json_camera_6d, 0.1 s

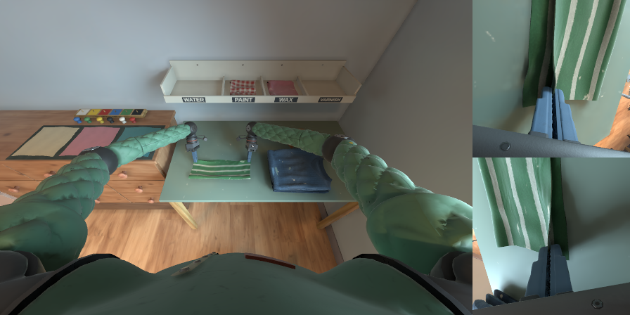R 82 18 1040, -11 96 26, -9 -27 96, 2. L -268 18 1038, 10 96 27, -9 28 -96, 2. Base. Head 0 52. Camera 1621, 0 -61 -79
{"right": {"position": [0.082, 0.018, 1.040], "rotation": [-0.990, -0.077, -0.120, -0.095, -0.272, 0.958], "gripper": 0.002}, "left": {"position": [-0.268, 0.018, 1.038], "rotation": [0.991, -0.070, -0.114, -0.091, 0.276, -0.957], "gripper": 0.002}, "base": [0.000, 0.000, 0.000], "head": [0.000, 0.906]}

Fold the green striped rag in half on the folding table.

{"right": {"position": [0.082, 0.018, 1.041], "rotation": [-0.990, -0.077, -0.120, -0.095, -0.271, 0.958], "gripper": 0.000}, "left": {"position": [-0.268, 0.015, 1.036], "rotation": [0.991, -0.070, -0.114, -0.091, 0.275, -0.957], "gripper": 0.000}, "base": [0.000, 0.000, 0.000], "head": [0.001, 0.905]}
